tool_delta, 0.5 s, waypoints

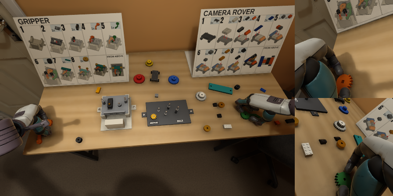R 439 595 249, -1 100 1, -64 -1 76, 18, tips 24 30 133, 26 82 135, 8 54 93. L -432 596 206, -1 100 2, 52 2 -85, 18, tips 25 -29 134, 26 -82 136, 8 -54 93. Base. Camera 601, 0 87 49, 100 0 0

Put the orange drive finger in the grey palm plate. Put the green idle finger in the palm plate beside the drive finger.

R500500500500500500484t501508497i502491496m500499496 L500500500500500500484t500492497i502508496m500501496
